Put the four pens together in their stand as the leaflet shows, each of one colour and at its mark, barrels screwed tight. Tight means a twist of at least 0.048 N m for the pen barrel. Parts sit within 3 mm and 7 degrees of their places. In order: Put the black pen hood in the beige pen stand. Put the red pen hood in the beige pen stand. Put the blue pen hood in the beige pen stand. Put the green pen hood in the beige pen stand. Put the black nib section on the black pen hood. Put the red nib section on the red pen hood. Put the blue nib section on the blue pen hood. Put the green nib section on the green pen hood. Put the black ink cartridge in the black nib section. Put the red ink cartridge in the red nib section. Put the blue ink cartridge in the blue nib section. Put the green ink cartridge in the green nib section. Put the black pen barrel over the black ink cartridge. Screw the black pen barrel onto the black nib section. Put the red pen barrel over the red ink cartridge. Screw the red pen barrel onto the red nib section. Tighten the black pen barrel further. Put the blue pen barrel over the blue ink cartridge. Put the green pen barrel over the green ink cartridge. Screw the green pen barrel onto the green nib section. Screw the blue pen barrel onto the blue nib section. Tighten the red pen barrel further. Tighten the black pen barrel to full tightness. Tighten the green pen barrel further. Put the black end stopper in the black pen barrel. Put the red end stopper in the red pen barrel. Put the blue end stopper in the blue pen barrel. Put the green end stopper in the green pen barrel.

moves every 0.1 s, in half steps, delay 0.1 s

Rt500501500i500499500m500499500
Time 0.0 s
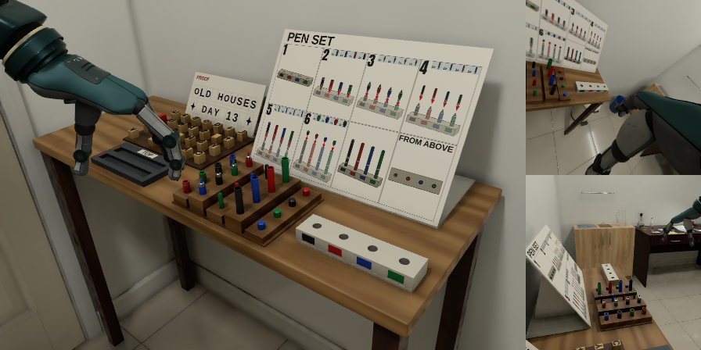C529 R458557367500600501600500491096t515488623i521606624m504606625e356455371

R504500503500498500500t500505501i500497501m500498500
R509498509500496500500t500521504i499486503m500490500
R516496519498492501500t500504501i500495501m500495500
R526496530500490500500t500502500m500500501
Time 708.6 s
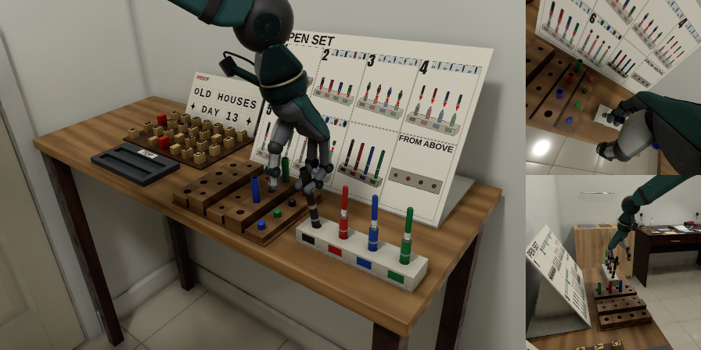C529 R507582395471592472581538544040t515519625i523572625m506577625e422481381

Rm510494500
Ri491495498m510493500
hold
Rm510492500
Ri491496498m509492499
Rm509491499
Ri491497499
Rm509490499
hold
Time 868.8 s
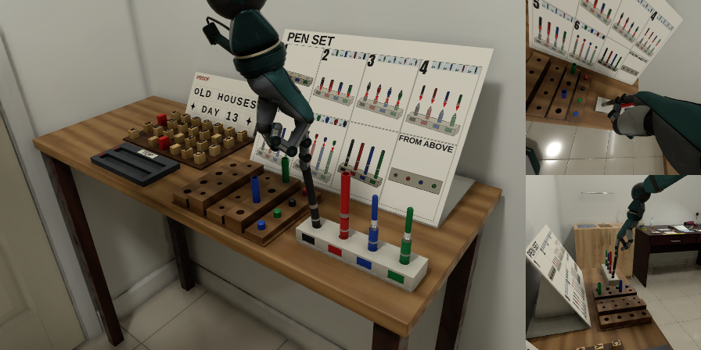C529 R498570390463592485589539525000t533578594i534616619m505540564e414473377

R485518514512556510500i499492503
R488516517512556512500i498492503
R489516519512556512500i496493503
R490514520512558510500i495493503
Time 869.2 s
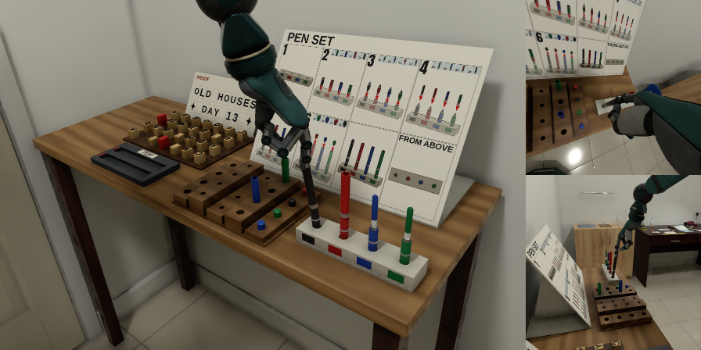C529 R497571395461592510592540492000t533578594i534613620m505540564e412472378

R492514515509544509500i494492503
R493514508504522509500i494491504
Ri493491504
Ri493491504
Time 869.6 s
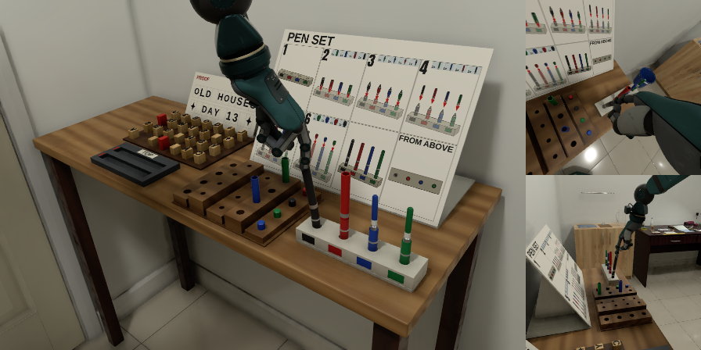C529 R496571399465590525587541473000t533578594i534612620m505540564e411471378

Ri494491503
Ri494492503
Ri493492503
R495512507503516510500i493491503
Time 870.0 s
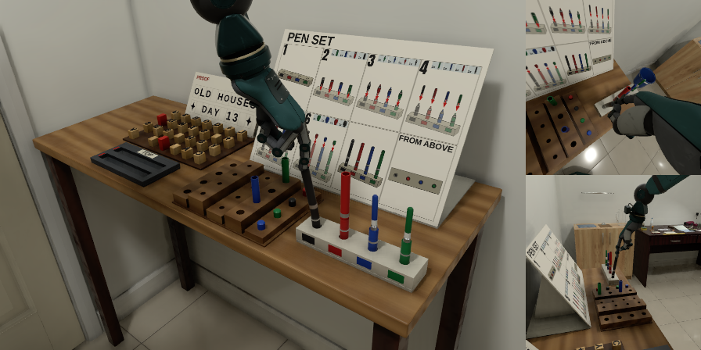C529 R497571398465590525587541473000t533578594i533610621m505540564e411471378

R494512516507538510500i492491503
R496512524512552510500i492491503
R497512526513558509500i492492503
R500512527514558511500i492492502
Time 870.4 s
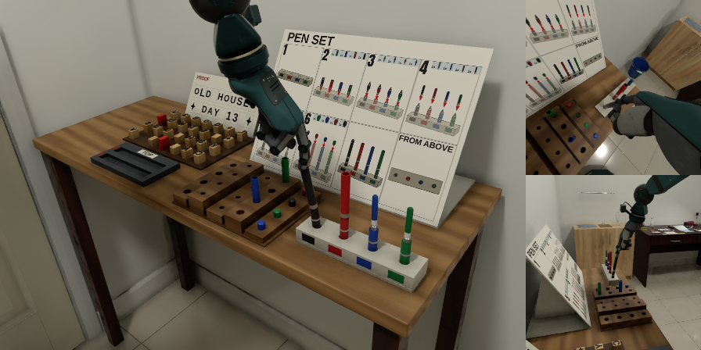C529 R497570402472588539577545455000t533578594i531609622m505540564e411471379

R502512526512558512500i492493502
R503510525512558512500i492495501
R505510524514560511500
R506508526513560509500
